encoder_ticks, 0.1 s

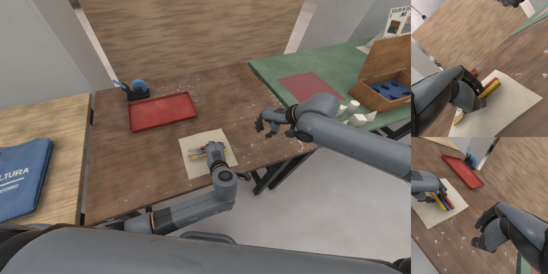R joints 33 76 -50 125 60 -45 19, 525 -183 135, 0 0 -100, 76 65 0, 21, tips 17 28 124, 25 66 125, 6 66 124, -13 40 67. L joints 6 12 -63 94 -54 -81 87, 474 4 26, 43 17 -89, -86 -24 -46, 13, tips 17 -33 124, 25 -63 124, 6 -62 125, -14 -43 56. Torso joints 709. Base. Head 6 54. Camera 123 7 634, 58 6 -81, 10 -100 0
2425,2918,1477,3472,2734,1537,2269,21,17,28,124,25,66,125,6,66,124,-13,40,67,2122,2184,1334,3118,1437,1123,3040,13,17,-33,124,25,-63,124,6,-62,125,-14,-43,56,709,0,0,2048,2112,2668

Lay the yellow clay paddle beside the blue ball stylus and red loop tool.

2425,2918,1477,3472,2735,1537,2269,21,17,28,124,25,66,124,6,65,124,-13,40,66,2122,2184,1334,3118,1437,1123,3040,14,17,-34,124,25,-65,124,6,-64,125,-13,-42,57,709,0,0,2048,2111,2667
